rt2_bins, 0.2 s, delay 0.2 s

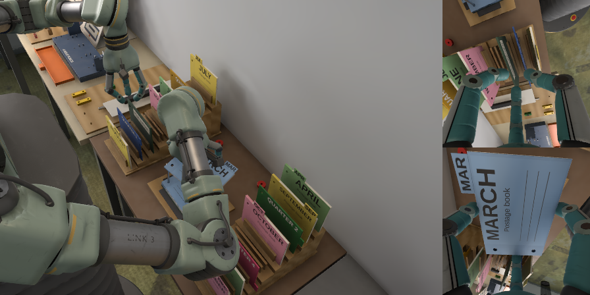R 461 -37 155, 19 9 -98, -95 26 -16, 116, tips 0 -66 147, 58 35 147, -56 33 145. L 420 235 219, 0 -11 -99, -98 -19 2, 27, tips 0 22 146, 19 -11 147, -19 -11 147. Base. Camera 137 -542 870, 43 53 -73, 81 -58 5

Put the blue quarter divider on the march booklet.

0 128 129 119 126 134 121 73 128 128 128 128 128 128 128 128 128 127 130 116 129 126 127 204 128 128 128 128 128 128 128 128 128 128 128 128
